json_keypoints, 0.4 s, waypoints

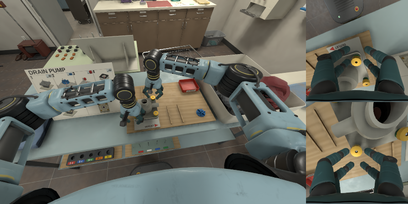R 504 -71 120, 0 0 -100, 34 94 0, 33, tips 18 -25 130, 19 24 131, -19 15 128, -19 -15 128. L 366 46 120, 0 0 -100, 35 94 0, 31, tips 19 24 130, 19 -23 131, -19 -25 131, -19 25 131. Base. Head -9 54. Camera 127 -11 583, 57 -9 -82, -15 -99 0
{"right": {"points": [504.2, -71.0, 239.5, 495.0, -95.9, 119.5, 513.2, -46.1, 119.5], "thumb": [18.4, -24.9, 130.4], "index": [18.6, 24.3, 130.7], "middle": [-18.6, 15.2, 127.9], "ring": [-18.6, -14.7, 127.9]}, "left": {"points": [367.0, 46.7, 240.3, 375.2, 70.3, 120.2, 357.6, 22.3, 120.4], "thumb": [18.6, 23.9, 130.4], "index": [18.6, -23.4, 130.5], "middle": [-18.6, -25.0, 131.2], "ring": [-18.6, 25.2, 131.1]}, "base": [0.0, 0.0, 0.000], "head": [-0.152, 0.951]}

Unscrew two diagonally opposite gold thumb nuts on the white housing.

{"right": {"points": [489.4, -82.9, 239.1, 462.8, -86.0, 119.1, 515.9, -79.7, 119.1], "thumb": [18.4, -24.5, 131.3], "index": [18.6, 25.0, 130.6], "middle": [-18.6, 24.2, 130.9], "ring": [-18.6, -24.8, 131.1]}, "left": {"points": [380.8, 58.4, 239.7, 406.6, 61.0, 119.6, 353.7, 54.7, 119.9], "thumb": [18.6, 24.6, 130.5], "index": [18.6, -25.1, 130.7], "middle": [-18.6, -25.4, 131.7], "ring": [-18.6, 25.2, 131.7]}, "base": [-0.1, 0.0, 0.000]}
